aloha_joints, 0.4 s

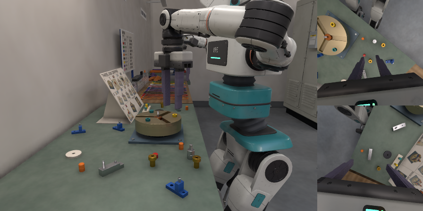R joints 78 117 -59 134 -72 100 -77, 211 -444 1018, 0 0 -100, 99 11 0, 128. L joints 106 52 -88 120 -74 98 -78, 371 200 1024, 0 0 -100, -53 85 0, 44. Torso joints 354. Base. Camera 509 881 1192, -13 -96 -24, -99 14 -1
[1.854, 0.900, -1.534, 2.092, -1.285, 1.705, -1.368, 0.34, 1.355, 2.050, -1.023, 2.333, -1.248, 1.754, -1.336, 1.00, 0.354, 0.000, 0.000, 0.000]

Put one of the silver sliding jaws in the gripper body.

[1.854, 0.900, -1.534, 2.092, -1.285, 1.705, -1.368, 0.34, 1.337, 2.071, -1.093, 2.357, -1.297, 1.681, -1.349, 0.69, 0.354, 0.000, 0.000, 0.000]
